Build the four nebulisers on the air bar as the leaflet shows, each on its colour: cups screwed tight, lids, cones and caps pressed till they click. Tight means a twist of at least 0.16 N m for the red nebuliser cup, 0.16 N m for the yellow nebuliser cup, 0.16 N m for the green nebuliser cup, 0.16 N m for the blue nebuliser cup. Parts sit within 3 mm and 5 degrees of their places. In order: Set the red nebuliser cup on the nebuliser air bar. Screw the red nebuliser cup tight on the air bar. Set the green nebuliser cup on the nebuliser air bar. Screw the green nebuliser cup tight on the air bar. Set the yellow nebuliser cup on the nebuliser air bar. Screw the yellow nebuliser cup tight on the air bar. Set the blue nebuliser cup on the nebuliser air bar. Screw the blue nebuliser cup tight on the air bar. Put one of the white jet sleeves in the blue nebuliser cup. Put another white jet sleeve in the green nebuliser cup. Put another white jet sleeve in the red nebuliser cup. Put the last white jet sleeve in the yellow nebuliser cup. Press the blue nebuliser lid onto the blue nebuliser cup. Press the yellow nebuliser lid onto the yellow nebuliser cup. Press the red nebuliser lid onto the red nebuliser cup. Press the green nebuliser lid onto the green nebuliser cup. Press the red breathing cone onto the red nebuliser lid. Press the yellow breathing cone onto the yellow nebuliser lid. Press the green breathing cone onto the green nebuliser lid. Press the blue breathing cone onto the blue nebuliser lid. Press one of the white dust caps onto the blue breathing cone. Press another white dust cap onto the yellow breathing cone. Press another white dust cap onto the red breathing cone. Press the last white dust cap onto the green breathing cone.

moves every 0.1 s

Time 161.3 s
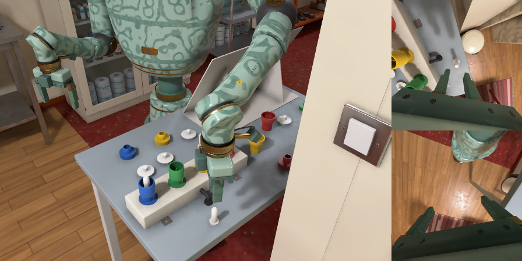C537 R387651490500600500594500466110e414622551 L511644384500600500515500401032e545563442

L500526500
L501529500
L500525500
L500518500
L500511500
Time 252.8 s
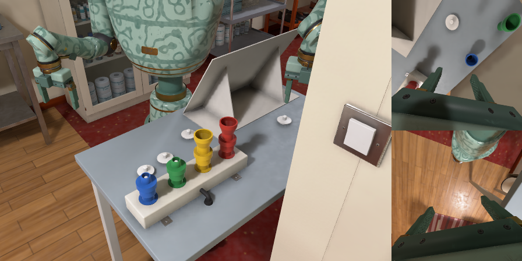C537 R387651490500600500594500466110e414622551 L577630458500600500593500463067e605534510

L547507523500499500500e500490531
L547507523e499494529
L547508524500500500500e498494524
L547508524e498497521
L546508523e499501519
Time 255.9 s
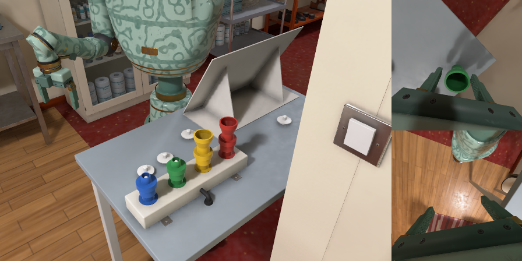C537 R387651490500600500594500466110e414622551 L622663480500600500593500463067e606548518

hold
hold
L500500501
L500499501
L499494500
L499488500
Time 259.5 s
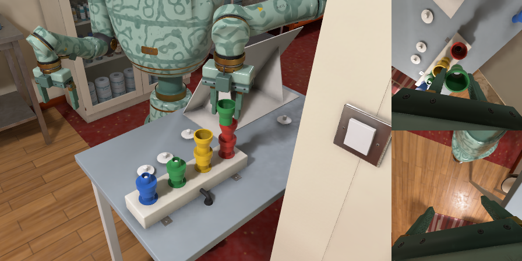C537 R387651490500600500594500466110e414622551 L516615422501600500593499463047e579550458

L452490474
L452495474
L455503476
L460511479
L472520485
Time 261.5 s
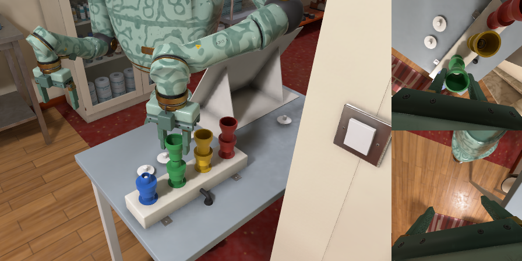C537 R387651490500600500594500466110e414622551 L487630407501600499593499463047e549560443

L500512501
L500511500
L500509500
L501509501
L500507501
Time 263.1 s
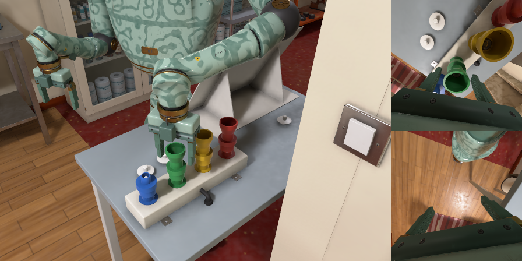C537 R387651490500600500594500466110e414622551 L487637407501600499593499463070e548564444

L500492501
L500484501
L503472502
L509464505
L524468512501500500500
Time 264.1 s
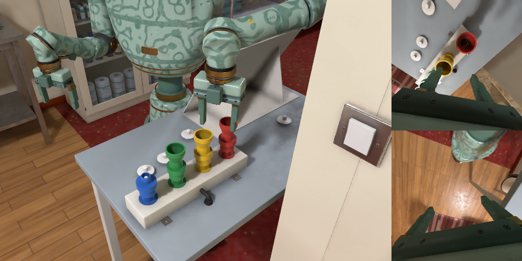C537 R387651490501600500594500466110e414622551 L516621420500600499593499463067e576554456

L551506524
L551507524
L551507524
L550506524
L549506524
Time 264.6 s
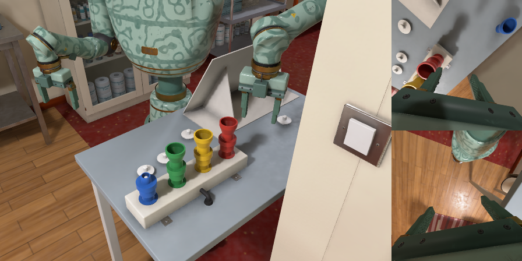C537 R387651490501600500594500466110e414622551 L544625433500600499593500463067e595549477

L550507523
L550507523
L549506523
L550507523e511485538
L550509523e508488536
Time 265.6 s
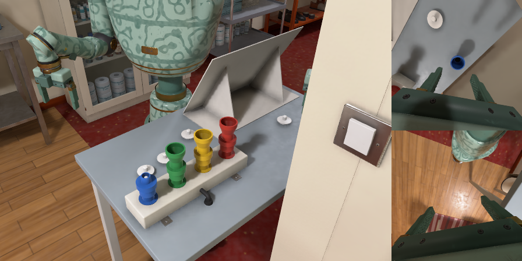C537 R387651490500600500594500466110e414621551 L589639454500600500593500463067e605537508

L504513502
L500508501
L500505500
L500503500
hold
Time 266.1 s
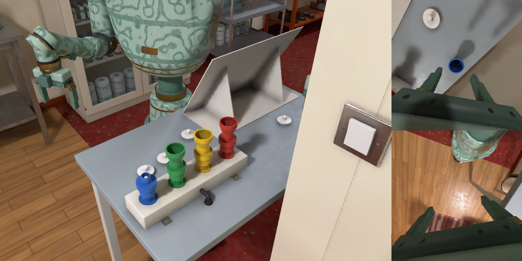C537 R387651490500600500594500466110e414621551 L589643455500600500593500463067e605538506

hold
hold
L499507500
L498516500
L499521500
L500524500
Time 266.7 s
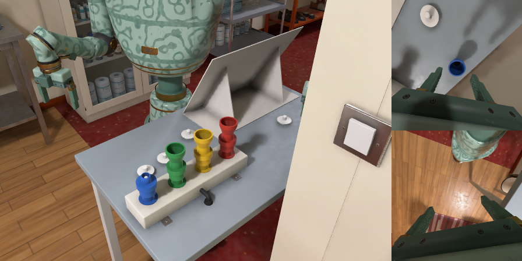C537 R387651490500600500594500466110e414621551 L589649454500600500593500463067e604540502

L500527500
L500526500
L500521500
L500515501
L500509501
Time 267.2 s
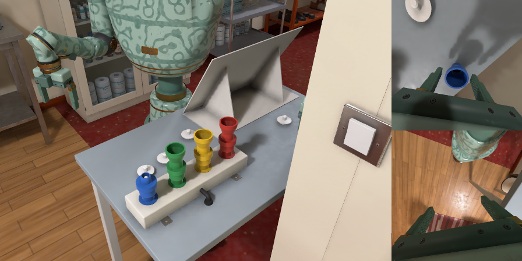C537 R387651490500600500594500466110e414621551 L588661454500600500593500463067e602545493

L500505501
hold
hold
hold
L500499500500500500471
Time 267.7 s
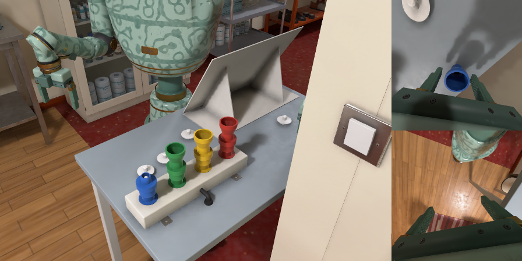C537 R387651490500600500594500466110e414621551 L588663455500600500593500463066e602546492

hold
hold
L500500500
L500497500
L500491500
L500484500
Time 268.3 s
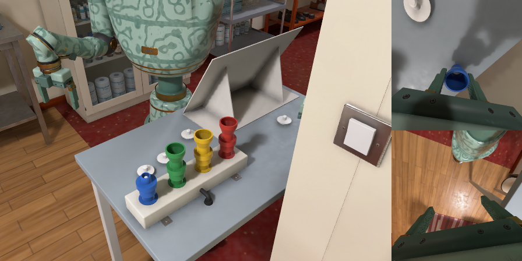C537 R387651490500600500594500466110e414621551 L588661454500600500593500463048e602545493

L499479501
L499481500e505494516
L500491500
hold
L500500500
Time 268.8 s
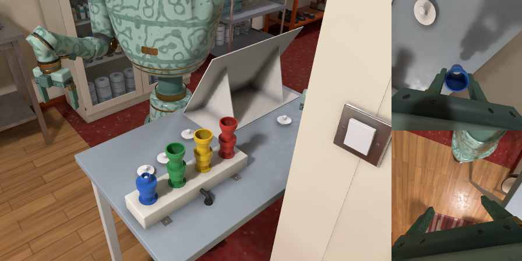C537 R387651490500600500594500466110e414622551 L589654454500600500593500463048e604543498

hold
L499494500
L498486499
L494476497
L487466494
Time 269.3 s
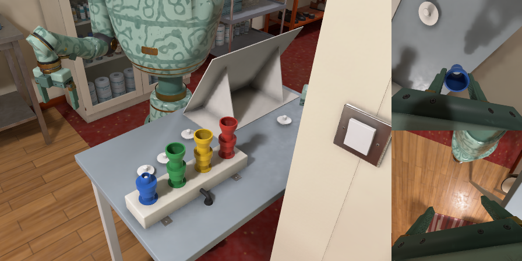C537 R387651490500600500594500466110e414622551 L587648454500600500593500463048e604541502

L477463489
L467465484
L460471480
L455477477
L452481476
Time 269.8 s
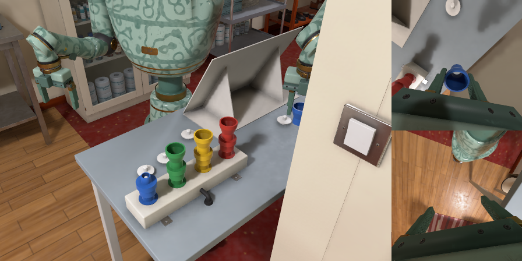C537 R387651490500600500594500466110e414622551 L570631444501600500593499463048e604540498

L451485476
L452487476
L451488475
L451488475
L451488475e474511458
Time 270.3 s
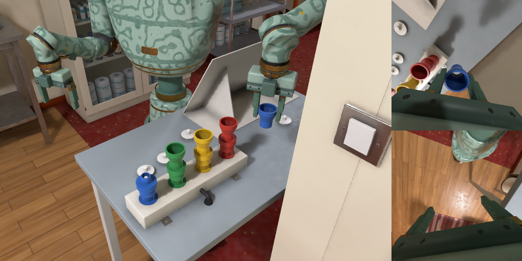C537 R387651490500600500594500466110e414622551 L543624431501600500593499463048e595548478

L452488475e471507459
L452488475
L452489476
L451488476
L452488476
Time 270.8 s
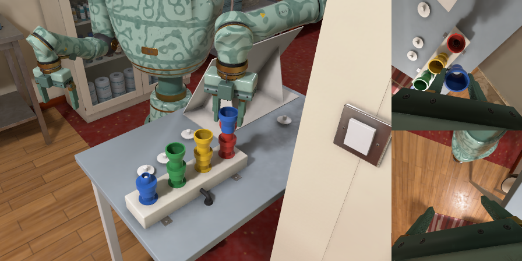C537 R387651490500600500594500466110e414622551 L517617417501600500593499463048e577551456

L452488476
L452488475
L452489475
L452491475
L451494475
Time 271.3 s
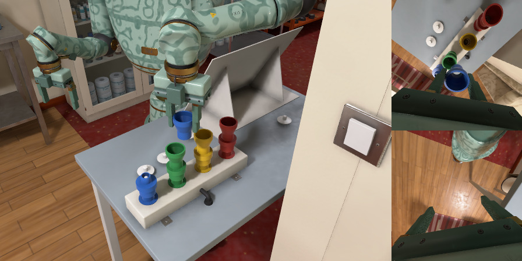C537 R387651490500600500594500466110e414622551 L491611403501600500593499463048e552551442

L453502475
L457512478
L466520483
L480525489
L492525494
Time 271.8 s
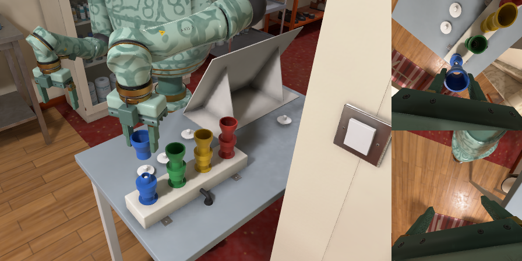C537 R387651490500600500594500466110e414622551 L470618393501600501593499463048e526555439

L499520498
L501514500
L501507500
L501504500
L501502500
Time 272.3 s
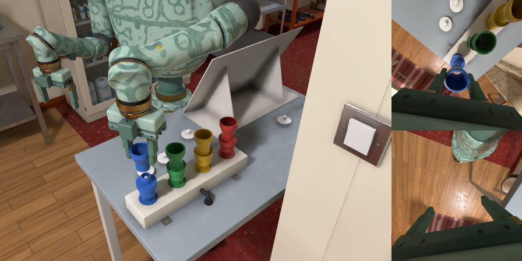C537 R387651490500600500594500466110e414622551 L470625393500600500593499463048e525559439

hold
hold
L502506501
L503512502499501499500
L502514502
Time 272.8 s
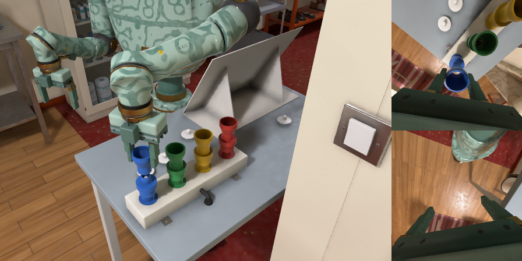C537 R387651490500600500594500466110e414622551 L470628393501600499593499463048e525561440

L501514501
L500512500
L500510500
L500510501
L500510501
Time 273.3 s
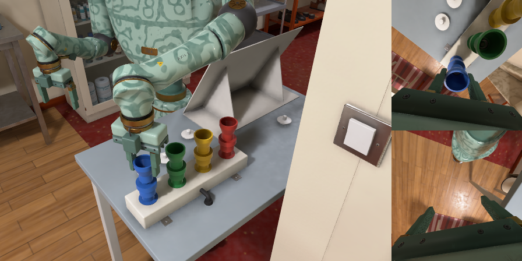C537 R387651490500600500594500466110e414622551 L470634393501600499593498462048e524564441

L500507500
L500505500
L501506500
L501507500
hold
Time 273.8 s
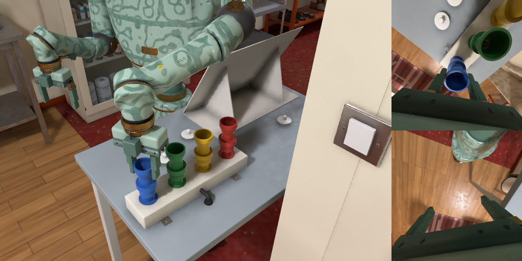C537 R387651490500600500594500466110e414622551 L470636393501600499593499462048e523565441

hold
L501505501
L501503501501499500523
hold
L500502500
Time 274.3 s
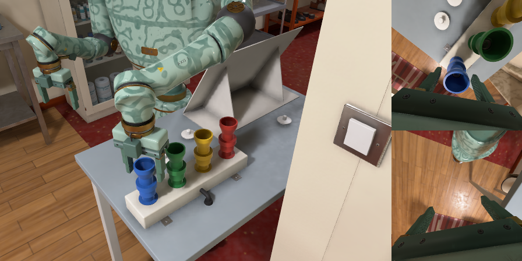C537 R387651490500600500594500466110e414622551 L470637393501600500593499463070e523566441

hold
L500497501
L501493501
L501487500
L500475500e506484496
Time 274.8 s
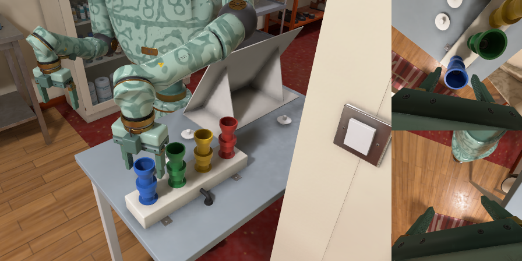C537 R387651490500600500594500466110e414622551 L470633393501600499593499463071e524564441

L499467504
L497470515
L494480528500500500462
L493498537
L493514541
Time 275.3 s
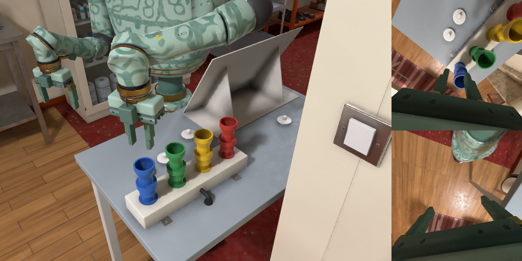C537 R387651490500600500594500466110e414622551 L468624405501600498593498463032e531557439

L493522543
L493523542
L493525538
L494527532
L496527521
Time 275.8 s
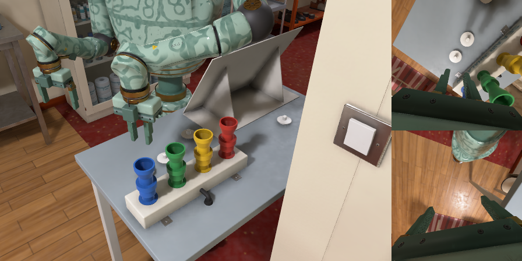C537 R387651490500600500594500466110e414622551 L464638425501600498593498463033e533564441

L498525511
L500520504
L500513501
L500508501
L500504500
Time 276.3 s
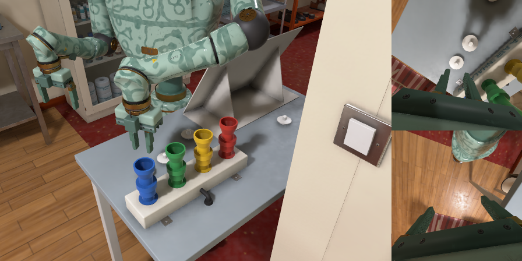C537 R387651490500600500594500466110e414622551 L464646426501600499593499463033e532570442

L500502500
hold
hold
L500507500
L500514500
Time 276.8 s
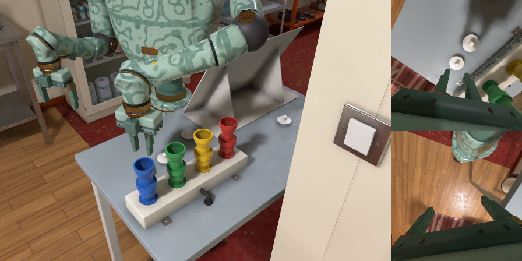C537 R387651490500600500594500466110e414622551 L464649426501600499593499463033e531571443

L500519500
L500522500
L500525501
L500524500
L500520500
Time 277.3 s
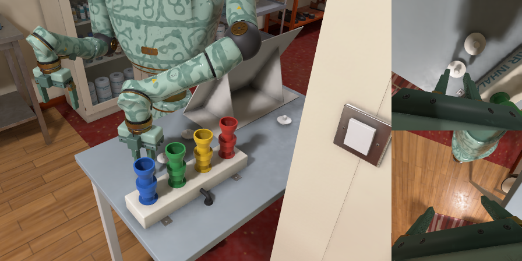C537 R387651490500600500594500466110e414622551 L463661426501600499593499463033e528578446

L500514501
L500508500
L501504500
L501501500
hold
L500500500500500500474
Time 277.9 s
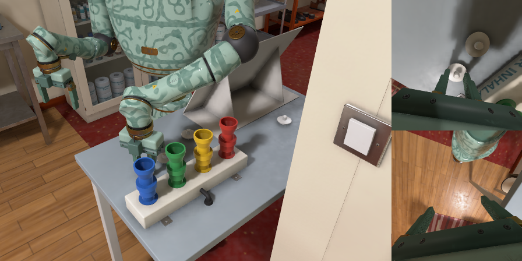C537 R387651490500600500594500466110e414622551 L463664426501600499593499463033e527580447

hold
hold
hold
L500499500
L500494501
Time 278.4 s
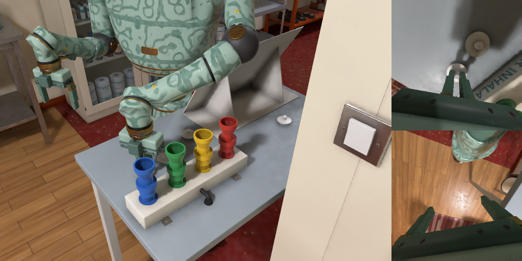C537 R387651490500600500594500466110e414622551 L463664426501600499593499463013e527580447

L500487501
L500481500
L500479500
L500485500
hold
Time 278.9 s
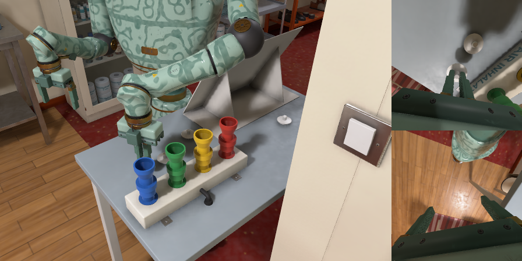C537 R387651490500600500594500466110e414622551 L463656426501600499593499463013e530576445

hold
hold
L500492500
L500482500
L500471499
L501465496
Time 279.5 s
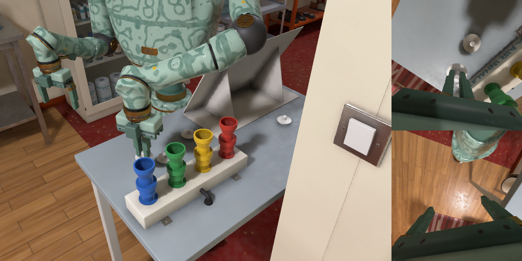C537 R387651490500600500594500466110e414622551 L463649426500600498593499463013e531572443

L502459489
L503458483
L505462475
L506468467
L507471463
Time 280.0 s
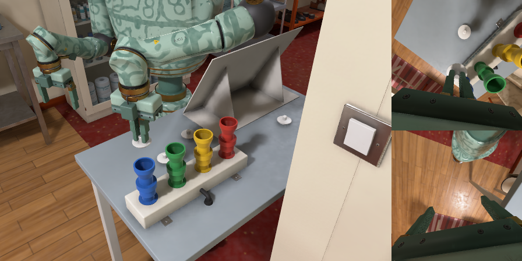C537 R387651490500600500594500466110e414622551 L466628415501600499593499463013e533561440

L507472463
L506473464500500500500
L506476466
L506484471
L505493477
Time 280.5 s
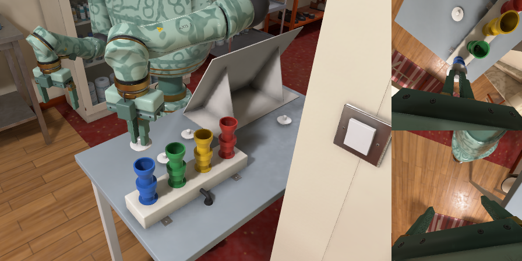C537 R387651490500600500594500466110e414622551 L469615396501600500593499463013e528554439

L503502486
L501507496
L500507500
L500505501
hold
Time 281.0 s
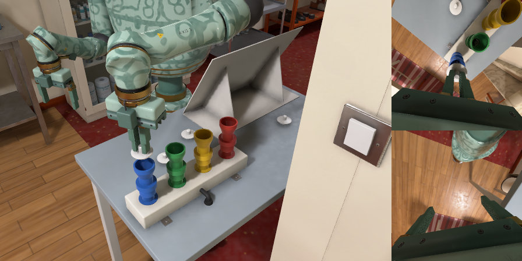C537 R387651490500600500594500466110e414622551 L470618393501600500593499463013e526556439

L500501500
hold
hold
hold
L501506501
L501512502499500500500
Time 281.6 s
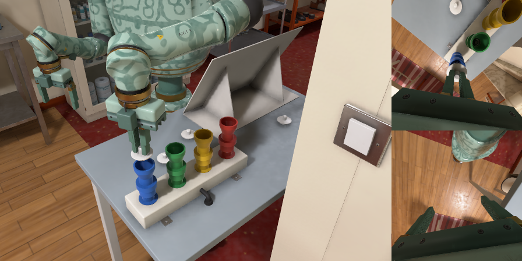C537 R387651490500600500594500466110e414622551 L470619393501600500593499463013e526557439

L500514501
L500513500
L500511501
L500508501
L500505500
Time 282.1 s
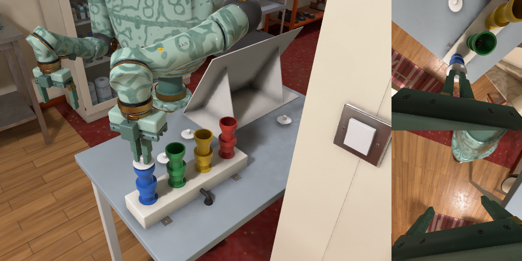C537 R387651490500600500594500466110e414622551 L470626393501600499593499463013e526560440

L500504500
L500504501
L500505501
hold
hold
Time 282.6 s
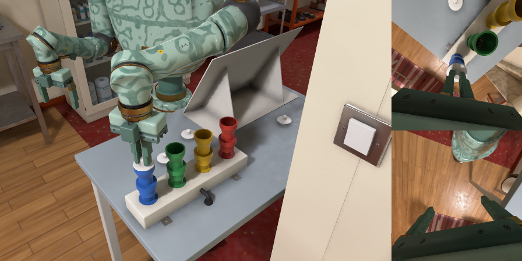C537 R387651490500600500594500466110e414622551 L470627393501600498593499463013e525561440

L501506500
hold
hold
hold
L500504501
L500503501500500500519
